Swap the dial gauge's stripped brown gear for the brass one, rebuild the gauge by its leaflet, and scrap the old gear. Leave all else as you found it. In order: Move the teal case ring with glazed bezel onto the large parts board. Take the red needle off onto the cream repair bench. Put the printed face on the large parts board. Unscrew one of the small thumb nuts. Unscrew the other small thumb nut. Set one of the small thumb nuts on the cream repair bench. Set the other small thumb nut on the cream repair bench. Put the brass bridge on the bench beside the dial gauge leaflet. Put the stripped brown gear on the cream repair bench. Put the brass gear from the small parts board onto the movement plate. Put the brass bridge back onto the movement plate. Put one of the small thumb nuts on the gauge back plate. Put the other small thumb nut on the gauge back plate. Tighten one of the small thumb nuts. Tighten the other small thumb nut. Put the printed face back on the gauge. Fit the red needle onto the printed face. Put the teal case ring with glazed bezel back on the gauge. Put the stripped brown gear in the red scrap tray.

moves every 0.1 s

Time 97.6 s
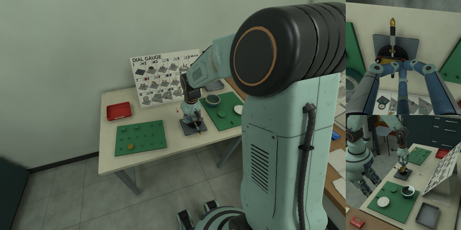C551 R518643360507600505400506503001t500491645i508504645m492503645e532524294 E483550

R500503499495441496500
R501503500496440497500
R501503500496440497500
R501503500496440496500
R501503500496448497500
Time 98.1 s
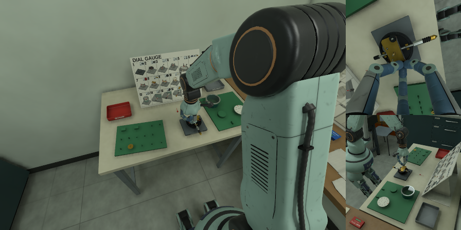C551 R518643360507600505452508413001t500491645i508504645m493503645e532524294 E483550

R501502500499490499500t500499500i499500499m502501499
R501500500502533501500t500495502i503502501m497504501
R500499500504554503500t500492502i506504502m493505502
R500498500504558503500i507504502m492505502
R500498500504558503500m495503501
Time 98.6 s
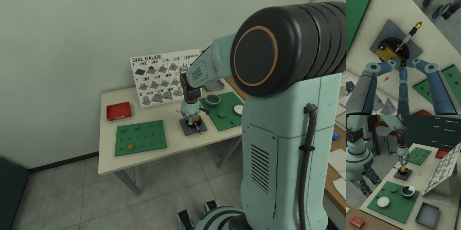C551 R518643360507600505407509464016t500484647i514508647m486508647e532524293 E483550

R500499500504559503500
R500499500504560503500
R500499500504559503500
R500500501504559503500
R500500501504559503500
